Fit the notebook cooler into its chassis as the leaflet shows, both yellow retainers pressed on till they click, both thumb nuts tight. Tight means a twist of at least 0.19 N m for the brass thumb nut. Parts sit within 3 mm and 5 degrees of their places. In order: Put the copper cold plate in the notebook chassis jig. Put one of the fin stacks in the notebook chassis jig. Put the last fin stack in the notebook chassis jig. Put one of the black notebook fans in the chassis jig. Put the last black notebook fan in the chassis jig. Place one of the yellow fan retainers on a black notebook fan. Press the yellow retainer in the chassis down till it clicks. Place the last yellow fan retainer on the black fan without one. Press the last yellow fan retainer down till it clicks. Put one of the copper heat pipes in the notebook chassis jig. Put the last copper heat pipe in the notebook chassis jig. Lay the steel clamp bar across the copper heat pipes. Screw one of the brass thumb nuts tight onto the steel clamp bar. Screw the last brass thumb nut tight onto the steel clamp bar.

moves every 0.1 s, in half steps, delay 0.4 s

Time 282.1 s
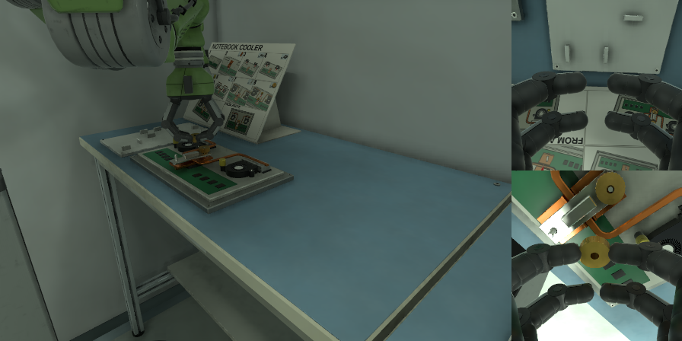C523 R466550413502600492599499514019t519481631i518517630m482510628r482490628e464494341 L453543507500600500433500575015t518515630i518484631m482485630r482515630e415505446

hold
hold
R500500500t499505498i501493497m500501501r500499501
R500504500i501493497
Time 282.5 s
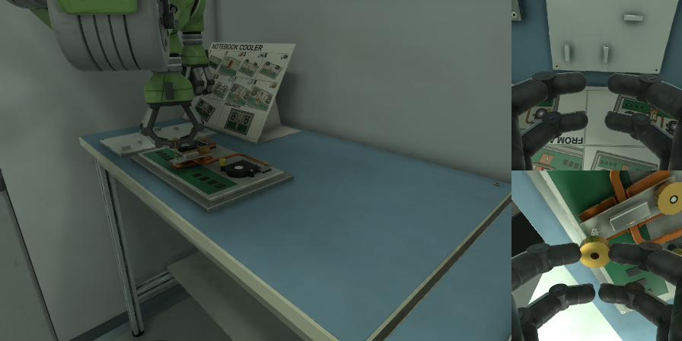C523 R458553412502600492596500527019t519481631i518517630m482509628r482491628e465495340 L453543508500600500433500575015t518515630i518484631m482485630r482515630e415505446

R500508500i501493497
R500514500i501493497
R500518500t500504498i501494498m500501500r500499500
R499516497i501494498
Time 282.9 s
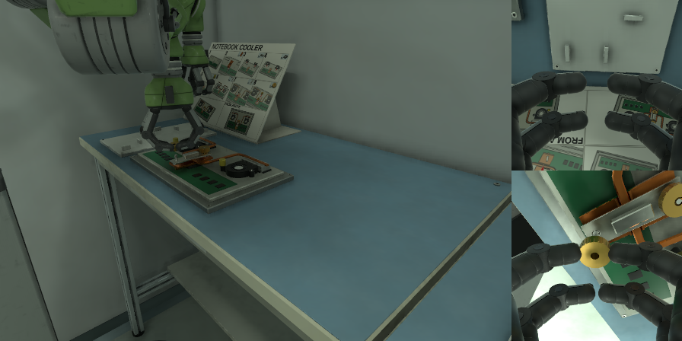C523 R458555412502600492596500527019t519481631i518517630m482509628r482490628e465496340 L453543507500600500433500575015t518515630i518484631m482485630r482515630e414505446

R499512497i501494498m500502500r500498500
R499508497i501494497m500501500r500499500
R501506498i501493497
Rt501505497i501492496m500498499r500502499
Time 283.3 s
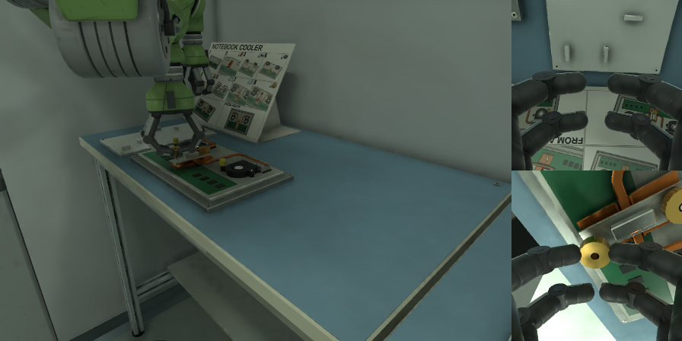C523 R458558412502600492596500527020t518481631i518517631m482510628r482490628e465497340 L453543508500600500433500574015t518515630i518484631m482485630r482515630e414505446

Rt501506497i501491496m500497499r500503499
R499500497t500507497i501490495m500496498r500504498
Ri501489495
R499500497500504500500i501490495
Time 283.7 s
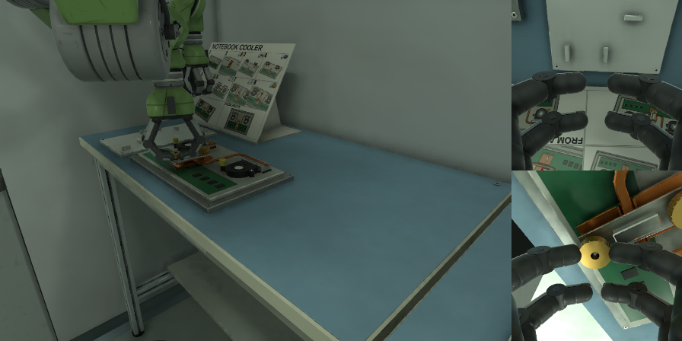C523 R458560412502600492596500527020t518481631i518517631m482511628r482488628e465498340 L453543508500600500433500574015t518515630i518484631m482485630r482515630e414505446

R497500497500524500500i501491496r500500501
R493500497501550498500t500506498m500501501r500499501
R486500498501580498500t500505498i501493497m500502501r500498501
R483500499500604500500m500503502r500497501
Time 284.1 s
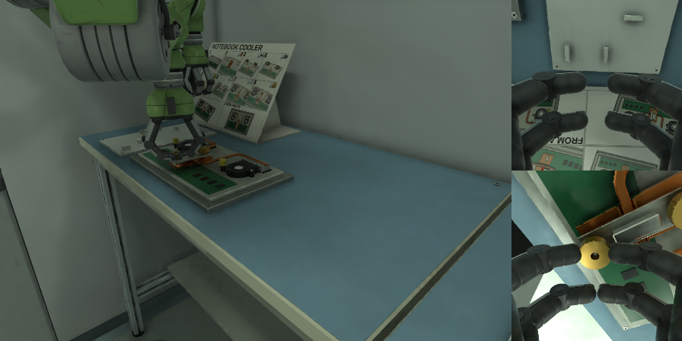C523 R458560412502600492596500527019t518481631i518517630m482508627r482492627e465498340 L453543508500600500433500575015t518515630i518484631m482485630r482515630e415505446

R483500504499614502500t501503498i500494497m500503501r500497501
R483500508499618502500i500494498m500503501
R486498511500616500500
R488498512500616500500t500504499i500492497m500499500r500501500
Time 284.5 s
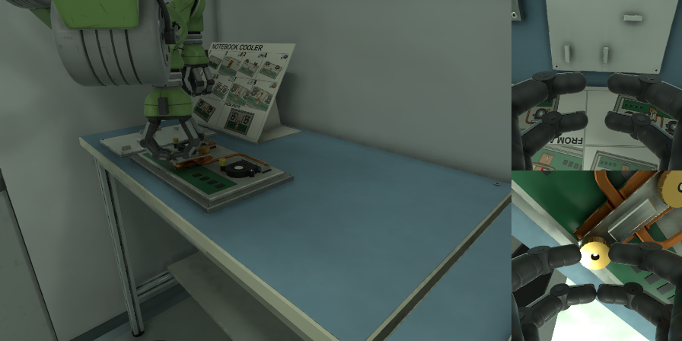C523 R456560412501600492600500501019t518481631i518517631m482507627r482491628e465499340 L453543508500600500433500574015t518515630i518484631m482485630r482515630e414505446

R491498516500618500500t500506498i500490496m500497499r500503499
R497498518500618500500i500489494m500496498
R499498517500616500500i500490495
R504498517502618501500t500504498m500499500r500500499
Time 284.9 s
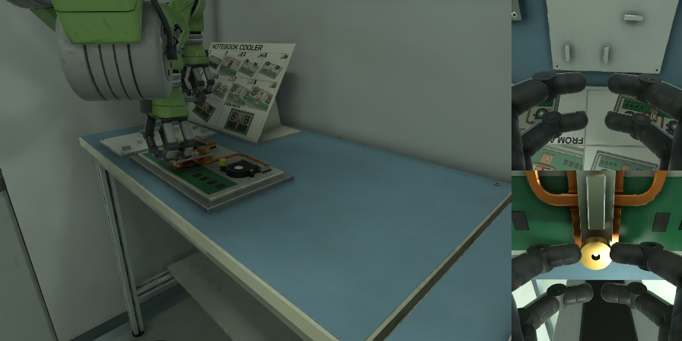C523 R453560414494600495560500420020t519482630i518517631m482511628r482489628e465503340 L453543507500600500433500575015t518515630i518484631m482485630r482515630e415505446

R507498514502616501500i500492496m500502501r500499500
R510498513500618500500t499503499r500498501
R513500510500618500500i501493497m500503501r500497501
R517500507500616500500t500503498i501493497
